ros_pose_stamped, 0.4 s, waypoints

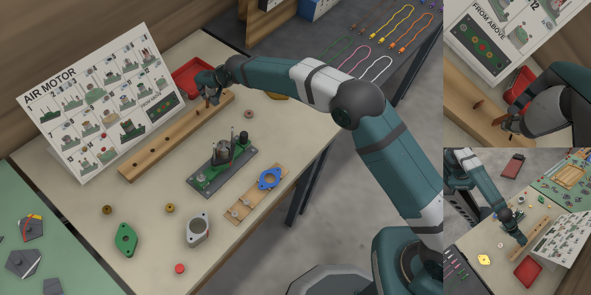R 531 -574 86, -3 -10 -99, 71 -70 5, 0, tips 15 37 125, 16 58 126, 6 45 65. Base. Camera 514 238 964, -2 -58 -82, -100 3 0
pose: {position: {x: 0.5314, y: -0.5744, z: 0.0860}, orientation: {x: 0.922, y: 0.384, z: -0.035, w: 0.040}}
gripper: {position: 0.0000}
thumb: {thumb_x: 0.0149, thumb_y: 0.0369, thumb_z: 0.1253}
index: {index_x: 0.0165, index_y: 0.0579, index_z: 0.1262}
middle: {middle_x: 0.0064, middle_y: 0.0446, middle_z: 0.0648}
base: {forward: 0.0000, left: 0.0000, turn_left: 0.000}

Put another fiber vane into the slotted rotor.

pose: {position: {x: 0.5152, y: -0.4926, z: 0.1259}, orientation: {x: 0.921, y: 0.390, z: -0.022, w: 0.018}}
thumb: {thumb_x: 0.0159, thumb_y: 0.0473, thumb_z: 0.1224}
index: {index_x: 0.0177, index_y: 0.0483, index_z: 0.1230}
middle: {middle_x: 0.0064, middle_y: 0.0448, middle_z: 0.0643}
